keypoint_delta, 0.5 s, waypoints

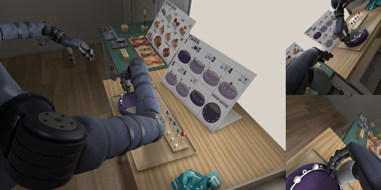R -73 671 809, 5 100 2, -49 0 87, 1, tips 15 39 124, 23 56 125, 6 55 124, -10 42 59, -21 41 53. L -313 593 951, 34 94 -8, -91 35 22, 96, tips 15 12 123, 21 -106 124, 4 -106 125, -13 -107 122, -28 -104 102. Base. Camera 738, 0 66 75, 100 -1 0

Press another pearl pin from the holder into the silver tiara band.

R500500500505500491495500509t500494500i500504500m500505501r500499504l500499504 L500500500t500500500 B500500500
